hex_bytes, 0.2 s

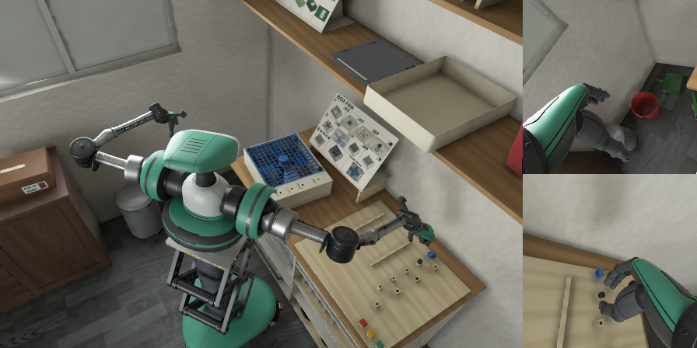R 642 1331 826, -1 100 1, 100 1 7, 30, tips 15 24 124, 23 69 125, 7 69 126, -10 40 66, -22 39 59. L -426 1175 1338, 0 100 0, 0 0 -100, 96, tips 15 12 123, 21 -106 124, 4 -106 125, -13 -107 122, -28 -104 102. Base. Camera 2271, 0 74 67, 100 1 0

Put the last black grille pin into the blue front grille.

6BD94E93381880D8A4AE4800800800800800800800800800800800800800800800800800800800800800000800800800800800800800800800800800800800800800800800800
